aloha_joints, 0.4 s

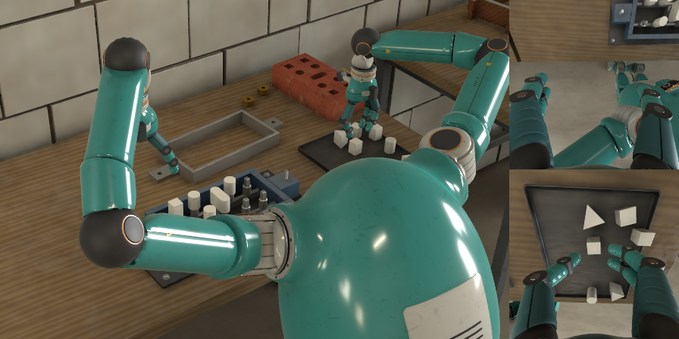R joints 112 91 -85 106 -77 84 -60, 480 -347 927, -1 0 -100, 15 -99 0, 40, tips 0 -29 145, 12 28 147, -12 28 147. L joints 79 131 -11 115 -37 115 -53, 244 365 1185, 0 0 -100, 0 -100 0, 126, tips 0 75 145, 12 -74 147, -12 -74 147. Torso joints 405. Base. Camera -869 859 2059, 68 -45 -58, -54 -84 2
[1.387, 2.287, -0.200, 2.010, -0.650, 2.006, -0.930, 1.00, 0.000, 0.075, 0.145, 0.012, -0.074, 0.147, -0.012, -0.074, 0.147, 1.955, 1.593, -1.491, 1.851, -1.337, 1.466, -1.051, 0.32, 0.000, -0.029, 0.145, 0.012, 0.028, 0.147, -0.012, 0.028, 0.147, 0.405, 0.000, 0.000, 0.000]

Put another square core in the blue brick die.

[1.386, 2.288, -0.200, 2.011, -0.650, 2.006, -0.930, 1.00, 0.000, 0.075, 0.145, 0.012, -0.074, 0.147, -0.012, -0.074, 0.147, 1.938, 1.593, -1.496, 1.866, -1.361, 1.442, -1.038, 0.32, 0.000, -0.029, 0.145, 0.012, 0.028, 0.147, -0.012, 0.028, 0.147, 0.405, 0.000, 0.000, 0.000]
